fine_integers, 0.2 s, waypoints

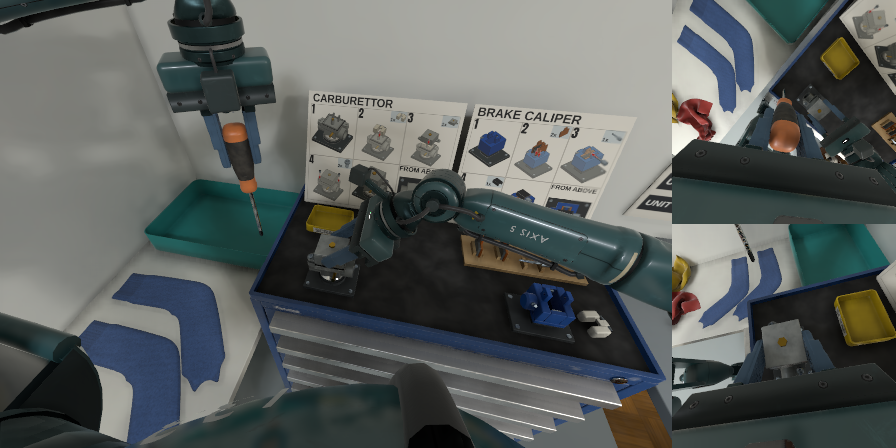R 431 108 88, -1 70 -71, 100 2 0, 50. L 407 232 273, 2 2 -100, 51 -86 -1, 29. Base. Head 15 44. Camera 109 21 474, 69 18 -70, 25 -97 0
43147,10821,8759,-17394,-17847,-7197,4964,40675,23181,27333,-30196,-8211,-328,2923,0,0,0,2539,7704

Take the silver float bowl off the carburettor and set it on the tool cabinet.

43147,10820,9258,-17389,-17839,-7207,3975,40662,23169,27364,-30196,-8210,-333,2,-10,-9,0,2545,7699
